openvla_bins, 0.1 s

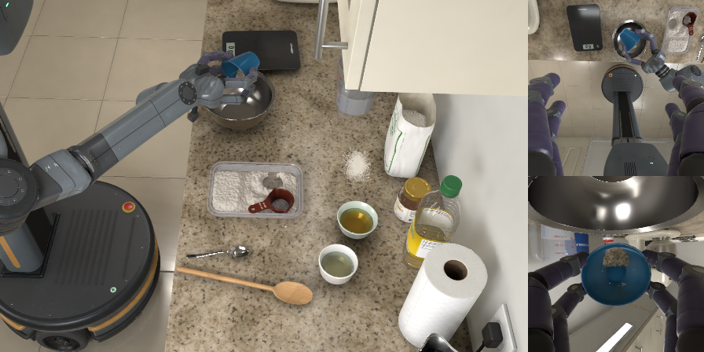R -64 -256 1499, 62 -38 69, -75 -53 39, 68, tips 22 -44 175, 22 43 176, -22 39 176, -22 -39 176. L -126 -548 1236, -2 61 79, -2 79 -61, 151, tips 22 88 176, 22 -88 176, -22 -88 176, -22 88 176. Camera 2087, 2 -61 -79

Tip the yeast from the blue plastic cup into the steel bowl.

127 128 128 131 130 126 89 128 127 128 129 127 128 129 128 128 129 128 128 128 128 128 128 128 128 255 128 128 128 128 128 128 128 128 128 128 128 128
